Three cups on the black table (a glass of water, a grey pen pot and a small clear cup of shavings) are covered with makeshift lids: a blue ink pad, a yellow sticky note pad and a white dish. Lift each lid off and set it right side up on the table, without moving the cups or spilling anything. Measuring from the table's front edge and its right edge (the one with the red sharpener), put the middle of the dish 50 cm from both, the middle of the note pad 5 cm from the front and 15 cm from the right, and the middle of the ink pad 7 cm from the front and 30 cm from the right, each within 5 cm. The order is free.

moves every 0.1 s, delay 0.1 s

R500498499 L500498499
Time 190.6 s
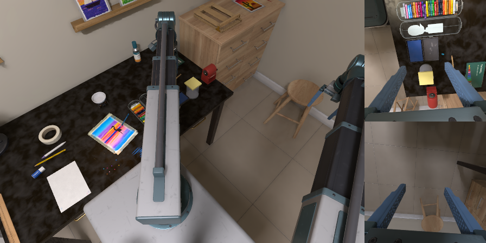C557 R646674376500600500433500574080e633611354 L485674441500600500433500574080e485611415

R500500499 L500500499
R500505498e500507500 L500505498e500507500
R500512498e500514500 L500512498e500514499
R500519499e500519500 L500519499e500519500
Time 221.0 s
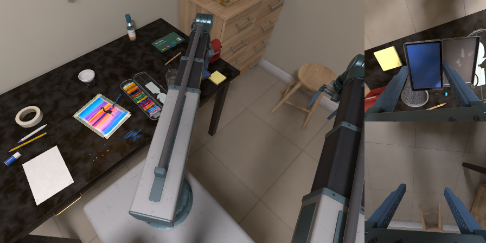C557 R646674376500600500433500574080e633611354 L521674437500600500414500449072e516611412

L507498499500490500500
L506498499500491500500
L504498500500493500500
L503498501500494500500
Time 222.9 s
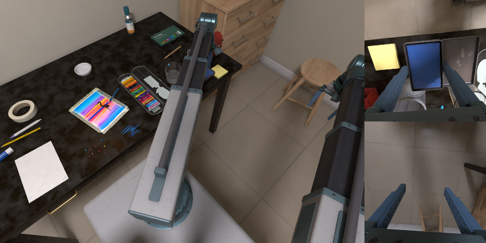C557 R646674376500600500433500574080e633610354 L525674438500600499425499433072e520610413

R500527499e500523500 L500526498e500523499
R500527499e500523500 L500527498e500523499
R500525499e500523500 L500525499e500523499
R500520499e500522500 L500519499e500522500
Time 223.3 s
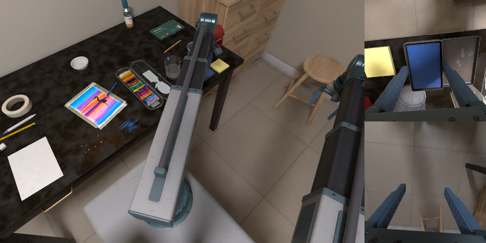C557 R646674376500600500433500574080e633610354 L525674438500600499425499433072e520610413

R500511499e500513500 L500511499e500513500
hold
hold
hold
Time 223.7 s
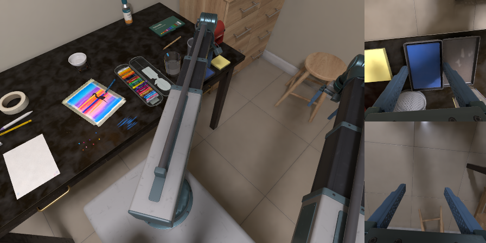C557 R646674376500600500433500574080e633611354 L525674438500600499425499433072e520611413

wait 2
R500499499
L500499499
R500501499 L500500499
R500502499 L500501499
R500502499 L500502499
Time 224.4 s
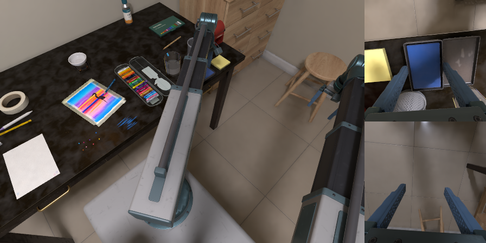C557 R646674376500600500433500574080e633611354 L525674438500600499425499433072e520611413

R499502499 L500502499
R499503499 L500502499
R500503499 L499503499
R500503499 L499503499
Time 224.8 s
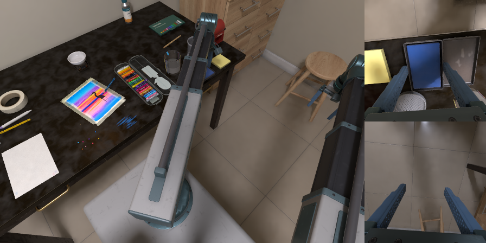C557 R646674376500600500433500574080e633611354 L525674438500600499425499433072e520611413

R500497499e500499500 L500497499e501499501
hold
hold
hold
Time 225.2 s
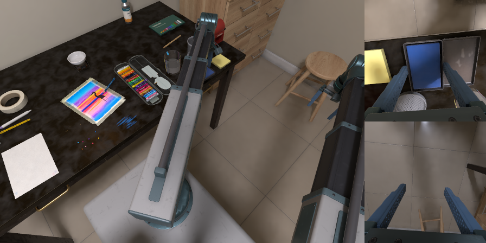C557 R646674376500600500433500574080e633611354 L525674438500600499425499433072e520611413

hold
L500498499500500500514
hold
hold
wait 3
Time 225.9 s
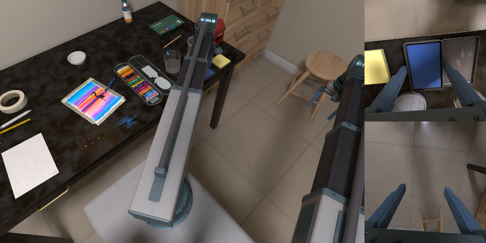C557 R646674376500600500433500574080e633611354 L525674438500600499425499433080e520611413

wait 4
R500496499 L500496499
R500491499e500493501 L500491499e500493500
R500484499e500486501 L500483499e500486500
R499476499e500480501 L499476499e500480500
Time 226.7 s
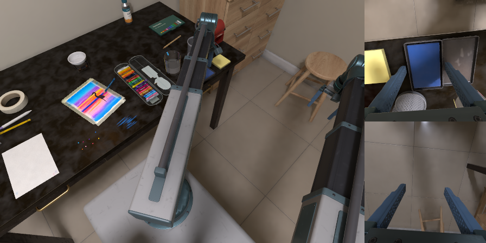C557 R646674376500600500433500574080e633610354 L525674438500600499425499433080e520610413

R499470499e500477500 L499470499e500477500
R500469499e500477500 L500468499e500477500
R500469499e501477501 L500469499e501477500
R500469499e501477500 L500469499e500477500
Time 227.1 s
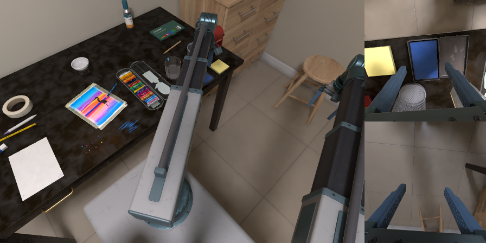C557 R646674376500600500433500574080e633611354 L525674438500600499425499433080e520611414

R500469499e500477500 L500469499e500477500
R500469499e500477501 L500469499e500477500
R500468499e500477500 L500468499e500477500
R500469499e500477500 L500469499e500477500
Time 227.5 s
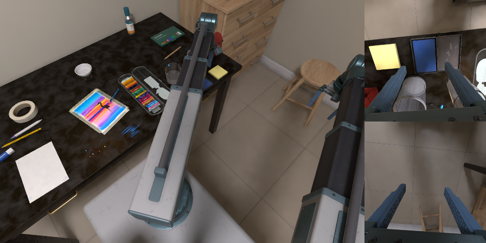C557 R646674376500600500433500574080e633611354 L525674438500600499425499433080e520611414

R500471499e500477500 L500471499e500477500
R500477499e500478500 L500476499e500478500
R500485499e500487500 L500485499e500487500
hold
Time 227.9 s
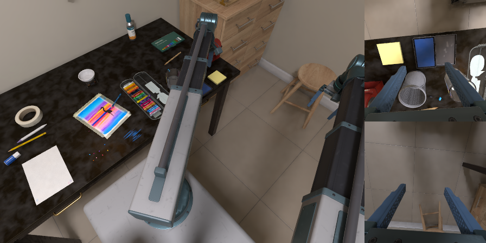C557 R646674376500600500433500574080e633611354 L525674438500600499425499433080e520611414

hold
hold
hold
L497498498
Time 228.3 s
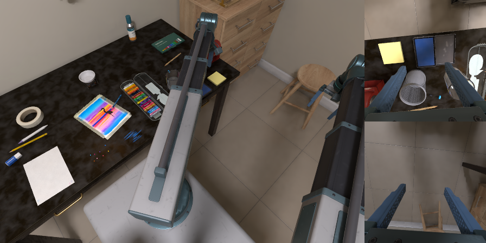C557 R646674376500600500433500574080e633611354 L525674438500600499425499433080e520611414

L494498498
L489498498
L485498498
L481498497
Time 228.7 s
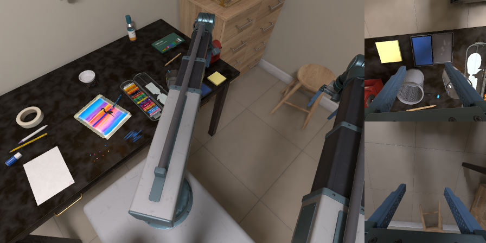C557 R646674376500600500433500574080e633611354 L522674438500600499425499433080e518611413

L477498497
L472498497
L469498497
L465498497
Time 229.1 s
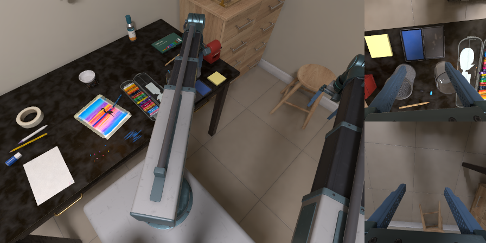C557 R646674376500600500433500574080e633611354 L512674437500600499425499433080e510611412

L463498497
L459498497
L457498497
L454498497
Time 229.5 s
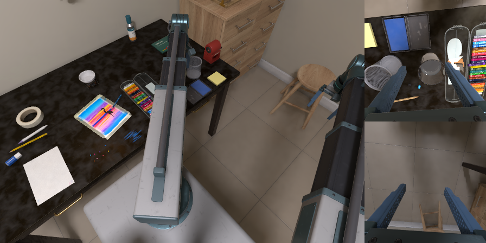C557 R646674376500600500433500574080e633611354 L496674436500600499425499433080e496611411

L452498496
L451498495
L451498494
L450498495
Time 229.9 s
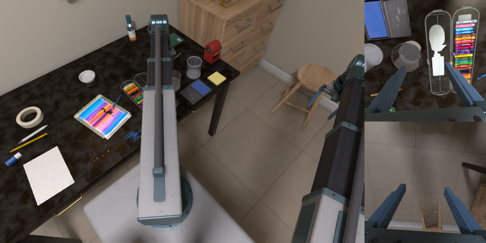C557 R646674376500600500433500574080e633611354 L478674435500600499425500433080e480611410

L449498497
L448498497
L449498496
L449498495
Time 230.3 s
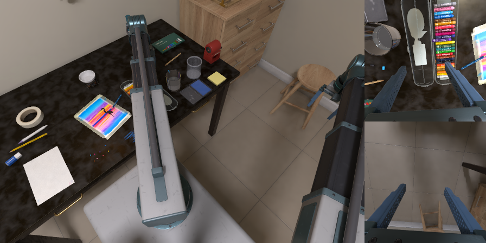C557 R646674376500600500433500574080e633611354 L454674433500600499425500433080e462611409

L449498495
L451498494
L453498494
L454498495
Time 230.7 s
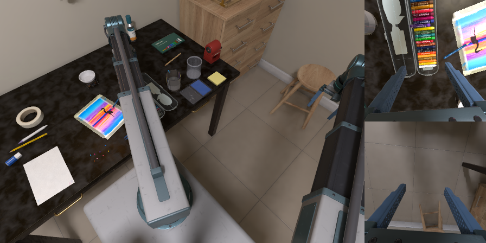C557 R646674376500600500433500574080e633611354 L433674432500600499425500433080e444611408

L454498496
L456498496
L457498496
L462498497
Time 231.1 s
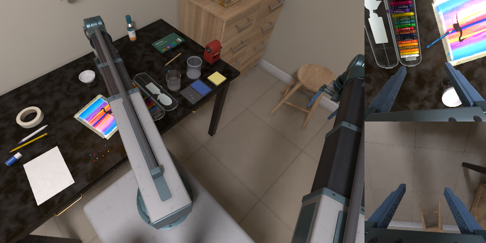C557 R646674376500600500433500574080e633611354 L414674430500600499425500433080e427611408

L467498498
L472498498
L475498498
L479498498
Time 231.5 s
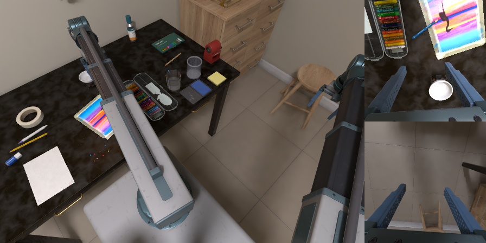C557 R646674376500600500433500574080e633611354 L401674430500600499425499433080e415611408

L483498498
L489498498
L494498499
L497498499
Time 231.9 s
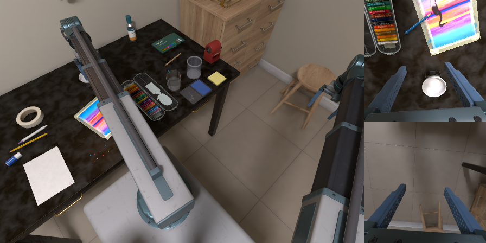C557 R646674376500600500433500574080e633611354 L395674429500600499425499433080e408611408

hold
hold
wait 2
L497498500501500499497
L494498502501500499495
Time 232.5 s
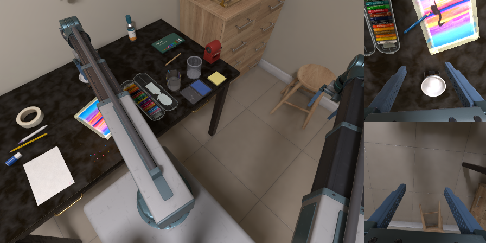C557 R646674376500600500433500574080e633611354 L394674430500600499425499433080e408611408

L488498504502500498500
L483498507503500497495
L479497508504500496495
L478497508504500496495
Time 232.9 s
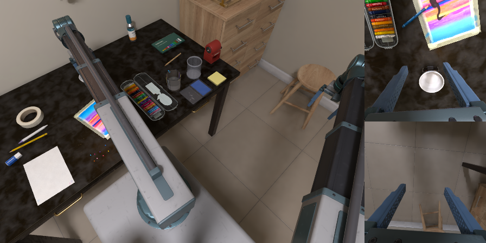C557 R646674376500600500433500574080e633611354 L390674432503600502425503433073e402611409

L475497508504500496495
L473496509504500495495
L473496508505500495495
L475496508505500495495
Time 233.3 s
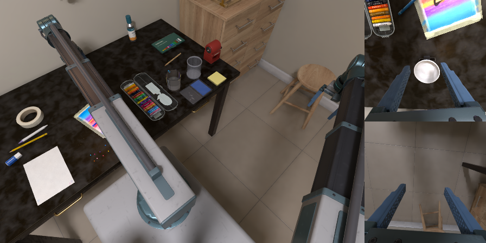C557 R646674376500600500433500574080e633611354 L378673436510599508426513434060e389611410

L477496508504500496495
L480496508503500497495
L486496505502500498495
L491497503502500499495
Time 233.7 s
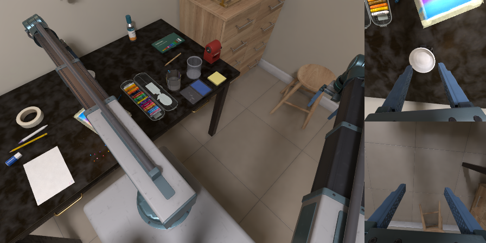C557 R647674376500600500433500574080e633611354 L369673440515598514427521435050e376611412

L496497501501500499495
L499497499500500500495
L500498499500500500495
L500498499500500500495
